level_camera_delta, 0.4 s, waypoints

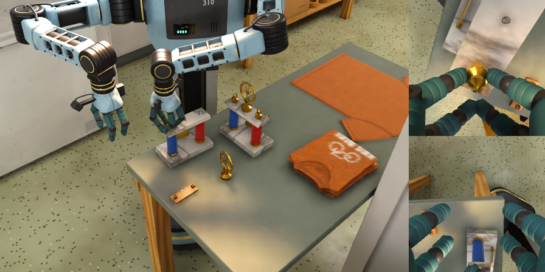R -254 745 856, 0 100 0, -61 0 79, 49, tips 19 -33 131, 19 33 131, -19 32 131, -19 -32 131. L -114 829 959, 0 100 0, 88 0 -47, 15, tips 18 15 130, 19 -15 130, -19 -6 130, -19 4 131. Base. Camera 985, 0 67 74, 100 0 0

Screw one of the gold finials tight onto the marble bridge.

R500500500500500500501t500500500i500500500m500500500r500500500 L495500504499541500486t500483492i500528484m500528481r500472480 B500500500
